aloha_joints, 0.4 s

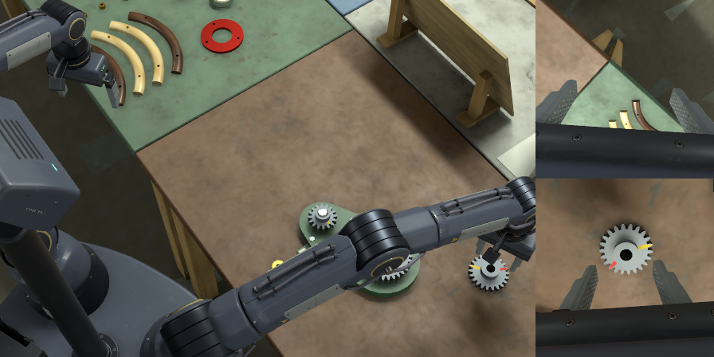R joints 28 58 -16 36 -3 76 -35, 560 -564 89, -1 0 -100, 0 100 0, 63. L joints -16 5 -22 105 -19 69 17, 383 300 250, 0 0 -100, -26 97 0, 108. Torso joints 537. Camera -258 -590 1569, 43 30 -85, 53 -85 -4
[-0.283, 0.095, -0.379, 1.840, -0.336, 1.203, 0.291, 0.98, 0.490, 1.009, -0.286, 0.625, -0.047, 1.321, -0.613, 0.57, 0.537]

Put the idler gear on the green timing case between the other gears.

[-0.283, 0.095, -0.379, 1.839, -0.336, 1.203, 0.291, 0.98, 0.499, 1.028, -0.281, 0.641, -0.043, 1.280, -0.614, 0.54, 0.537]
